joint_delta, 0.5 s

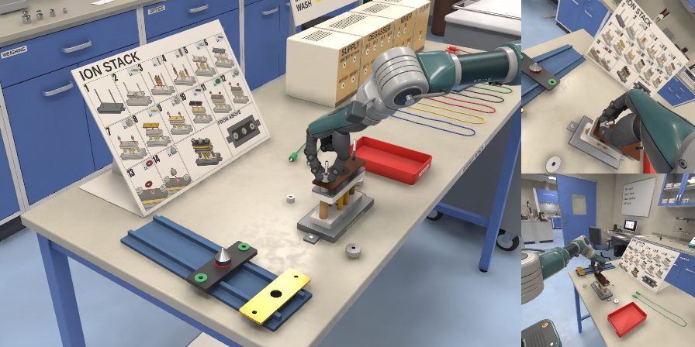R joints 103 89 -105 128 -122 64 -123, 456 -323 122, 1 0 -100, 99 -16 1, 6, tips 16 35 124, 24 54 126, 6 58 125, -10 40 60, -21 39 54. Torso joints 679. Base. Camera 167 528 636, 38 -78 -50, -90 -44 0

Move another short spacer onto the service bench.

R544491569501584581465494t500513496i498495497m500493498r500501498l500501497 B500500500
